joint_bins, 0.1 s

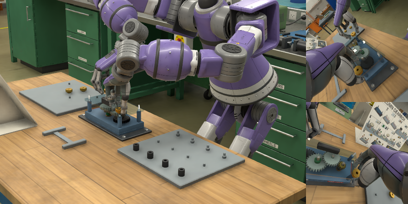R joints 139 31 -115 124 63 -84 118, 477 -85 96, -1 0 -100, 93 -36 0, 32, tips 14 23 125, 24 69 125, 6 71 126, -10 42 58. L joints 108 34 -75 74 112 -80 -65, 552 91 95, 1 1 -100, 20 98 1, 31, tips 17 -24 124, 24 -70 125, 5 -70 125, -10 -42 58. Torso joints 404. Base. Camera 1408 1310 662, -59 -73 -34, -78 63 1

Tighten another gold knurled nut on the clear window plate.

129 143 125 131 122 156 87 87 128 128 128 128 128 128 128 128 127 128 127 131 129 139 123 151 107 150 179 87 128 128 128 128 128 128 128 128 128 128 129 131 128 128 128 128
